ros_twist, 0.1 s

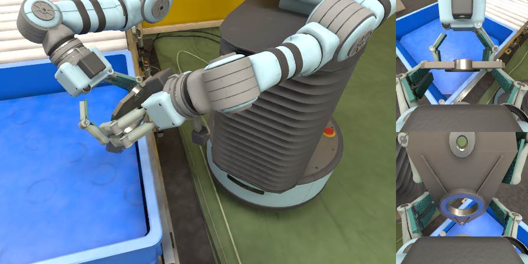R 525 -188 615, 0 71 -70, 100 0 0, 112. L 526 -165 650, 0 -80 -60, -100 0 0, 120. Camera 799 131 1011, -59 -34 -73, -51 86 1

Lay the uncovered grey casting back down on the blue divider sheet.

right_twist: {linear: {x: -0.006, y: -0.076, z: 0.000}, angular: {x: -0.05, y: -0.05, z: 0.09}}
right_gripper: {position: 0.084}
left_twist: {linear: {x: 0.011, y: 0.062, z: 0.009}, angular: {x: 0.00, y: 0.00, z: 0.00}}
left_gripper: {position: 0.120}
